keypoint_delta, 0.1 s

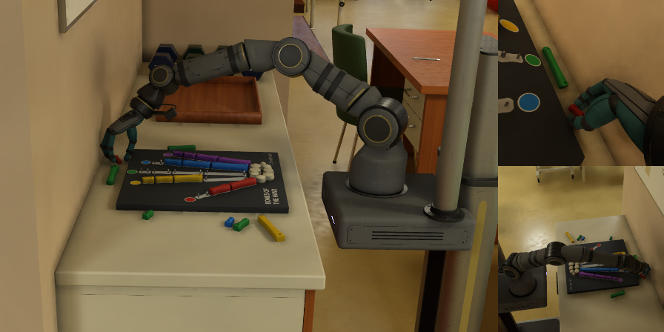R -289 644 1736, -8 100 -4, -87 -9 -48, 21, tips 13 21 105, 18 55 106, 4 56 105. Base. Camera 658, 1 35 94, 100 -4 0

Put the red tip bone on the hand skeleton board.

R500504500491499496507501504t500505500i500494500m500495500 B500500500
